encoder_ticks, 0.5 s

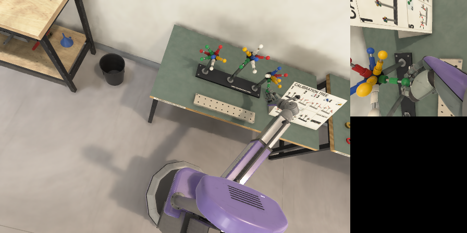R joints 24 99 177 34 -71 99, 806 -188 921, 73 66 -20, 8 -37 -92, 18, tips 15 30 122, 23 64 122, 6 63 124, -8 29 64, -17 31 57. Torso joints 454. Base. Camera -55 433 1960, 38 -7 -92, 32 -93 20
2326,3177,177,2440,1243,3175,18,15,30,122,23,64,122,6,63,124,-8,29,64,-17,31,57,454,0,0,2048

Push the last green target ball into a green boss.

2323,3177,183,2439,1245,3179,3,16,41,118,22,62,121,6,55,121,-8,30,63,-16,31,57,454,0,0,2048
